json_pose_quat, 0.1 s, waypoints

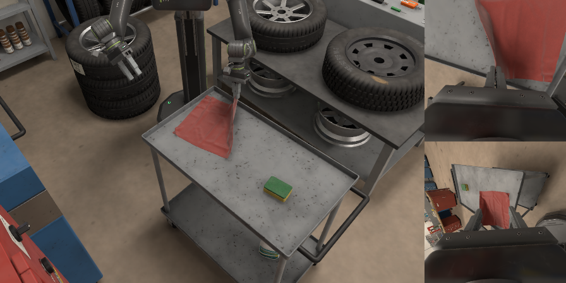R 623 -135 1070, 39 55 -74, -35 -66 -67, 60. L 561 279 913, 30 2 -95, -49 -85 -17, 2. Camera 1772 280 2001, -65 -6 -76, -6 100 -3
{"right": {"position": [0.623, -0.135, 1.070], "rotation": [0.336, -0.902, 0.242, -0.124], "gripper": 0.060}, "left": {"position": [0.561, 0.279, 0.913], "rotation": [0.051, -0.952, 0.266, -0.143], "gripper": 0.002}}

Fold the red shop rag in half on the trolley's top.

{"right": {"position": [0.623, -0.135, 1.071], "rotation": [0.336, -0.901, 0.245, -0.124]}, "left": {"position": [0.548, 0.263, 0.917], "rotation": [0.060, -0.928, 0.328, -0.168], "gripper": 0.000}}
